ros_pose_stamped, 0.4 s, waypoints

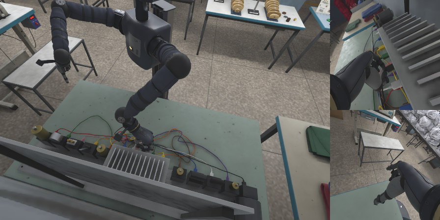R 542 -181 143, 16 -1 -99, -10 -99 0, 72, tips 15 -13 123, 15 105 124, 6 44 74, -10 40 66, -21 39 59. L 443 513 97, 21 15 -97, 58 -81 0, 0, tips 16 -36 106, 19 -52 107, 6 -44 63, -10 -41 57, -22 -41 52. Base. Camera 583 766 862, -41 -40 -82, -75 66 5
right_pose: {position: {x: 0.5424, y: -0.1805, z: 0.1430}, orientation: {x: 0.995, y: -0.050, z: 0.081, w: 0.002}}
right_gripper: {position: 0.0720}
right_thumb: {thumb_x: 0.0153, thumb_y: -0.0126, thumb_z: 0.1228}
right_index: {index_x: 0.0148, index_y: 0.1053, index_z: 0.1238}
right_middle: {middle_x: 0.0061, middle_y: 0.0435, middle_z: 0.0740}
right_ring: {ring_x: -0.0101, ring_y: 0.0403, ring_z: 0.0660}
right_little: {little_x: -0.0211, little_y: 0.0390, little_z: 0.0595}
left_pose: {position: {x: 0.4429, y: 0.5135, z: 0.0974}, orientation: {x: -0.944, y: -0.303, z: -0.122, w: 0.040}}
left_gripper: {position: 0.0000}
left_thumb: {thumb_x: 0.0160, thumb_y: -0.0364, thumb_z: 0.1057}
left_index: {index_x: 0.0192, index_y: -0.0518, index_z: 0.1071}
left_middle: {middle_x: 0.0062, middle_y: -0.0444, middle_z: 0.0632}
left_ring: {ring_x: -0.0100, ring_y: -0.0409, ring_z: 0.0570}
left_little: {little_x: -0.0215, little_y: -0.0409, little_z: 0.0518}
base: {forward: 0.0000, left: 0.0000, turn_left: 0.000}

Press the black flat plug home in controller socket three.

right_pose: {position: {x: 0.5441, y: -0.1791, z: 0.1424}, orientation: {x: 0.995, y: -0.051, z: 0.080, w: 0.002}}
right_gripper: {position: 0.0715}
right_thumb: {thumb_x: 0.0154, thumb_y: -0.0126, thumb_z: 0.1228}
right_middle: {middle_x: 0.0061, middle_y: 0.0435, middle_z: 0.0741}
right_ring: {ring_x: -0.0101, ring_y: 0.0403, ring_z: 0.0659}
right_little: {little_x: -0.0206, little_y: 0.0386, little_z: 0.0588}
left_pose: {position: {x: 0.4505, y: 0.5214, z: 0.0974}, orientation: {x: -0.947, y: -0.292, z: -0.127, w: 0.037}}
left_thumb: {thumb_x: 0.0193, thumb_y: -0.0518, thumb_z: 0.0971}
left_index: {index_x: 0.0222, index_y: -0.0387, index_z: 0.0986}
left_middle: {middle_x: 0.0061, middle_y: -0.0448, middle_z: 0.0631}
left_ring: {ring_x: -0.0105, ring_y: -0.0413, ring_z: 0.0565}
left_little: {little_x: -0.0213, little_y: -0.0413, little_z: 0.0514}
base: {forward: 0.0001, left: 0.0000, turn_left: 0.000}
